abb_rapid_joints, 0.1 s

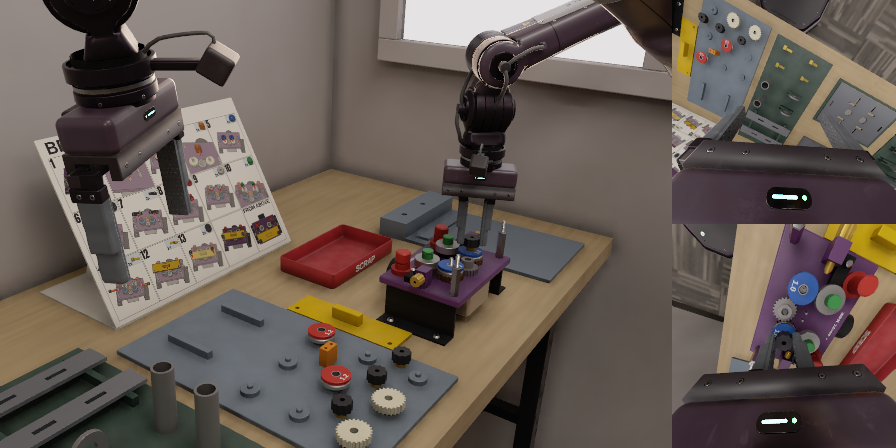R joints 105 55 -129 97 -62 5 -164, 472 -327 109, 0 0 -100, 91 42 0, 24. L joints 132 43 -136 90 -71 37 152, 523 285 304, -4 -14 -99, -36 93 -11, 110. Torso joints 848. Base. Camera 85 652 541, 51 -77 -38, -82 -57 3
T_ROB_R: MoveAbsJ [104.7,55.3,-129.1,97.4,-62.1,4.9,-164.4], vmax, fine, tool0;
T_ROB_R: g_MoveTo 24.4;
T_ROB_L: MoveAbsJ [131.7,43.0,-136.2,89.9,-71.1,36.6,151.8], vmax, fine, tool0;
T_ROB_L: g_MoveTo 110.0;
Set_torso [847.7];
Set_base [0.0,0.0,0.0];

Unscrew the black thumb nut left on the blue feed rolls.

T_ROB_R: MoveAbsJ [104.6,55.2,-129.0,97.3,-62.1,5.0,-164.0], vmax, fine, tool0;
T_ROB_R: g_MoveTo 39.4;
T_ROB_L: MoveAbsJ [131.7,43.0,-136.2,89.8,-71.1,36.6,151.8], vmax, fine, tool0;
Set_base [0.1,0.0,0.0];
